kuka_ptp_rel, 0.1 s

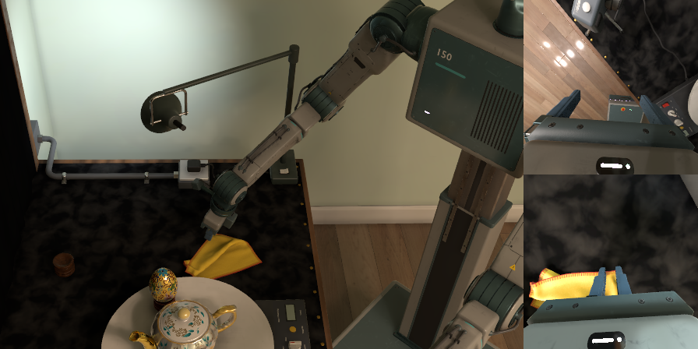R joints -11 30 86 15 -72 -103, 379 -516 16, 7 -25 -97, -96 -27 1, 17. L joints 43 0 59 0 -102 0, 723 240 237, 0 0 -100, 0 -100 0, 110. Torso joints 937. Camera 1374 432 1543, -57 -45 -69, -66 75 6

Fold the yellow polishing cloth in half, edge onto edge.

R: PTP_REL {A1 0.13, A2 -0.18, A3 -0.02, A4 -0.28, A5 0.06, A6 0.04}
R: GRIP(13.2)
L: PTP_REL {A1 -0.02, A2 0.00, A3 0.06, A4 0.00, A5 -0.03, A6 0.00}
